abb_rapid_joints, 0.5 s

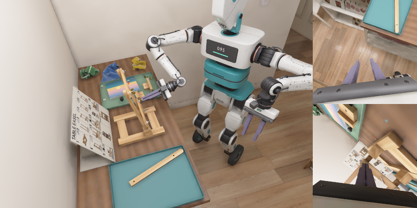R joints 96 28 -132 116 16 -104 -78, 569 -260 126, 85 -48 -23, 31 79 -52, 3. L joints 118 70 -104 102 94 -87 30, 490 381 208, 26 -1 -97, -4 -100 0, 42. Torso joints 376. Base. Camera 1194 553 1042, -48 -54 -69, -69 72 -9
T_ROB_R: MoveAbsJ [96.5,28.0,-131.5,115.8,15.9,-104.4,-78.3], vmax, fine, tool0;
T_ROB_R: g_MoveTo 2.6;
T_ROB_L: MoveAbsJ [117.7,69.7,-104.2,102.4,94.2,-86.6,29.7], vmax, fine, tool0;
T_ROB_L: g_MoveTo 41.8;
Set_torso [375.7];
Set_base [0.0,0.0,0.0];

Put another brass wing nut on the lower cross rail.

T_ROB_R: MoveAbsJ [83.0,35.6,-115.7,115.6,3.1,-106.9,-34.5], vmax, fine, tool0;
T_ROB_R: g_MoveTo 4.2;
T_ROB_L: MoveAbsJ [117.7,69.8,-104.3,102.5,94.1,-86.4,29.7], vmax, fine, tool0;
Set_torso [376.9];
Set_base [0.2,0.0,0.0];
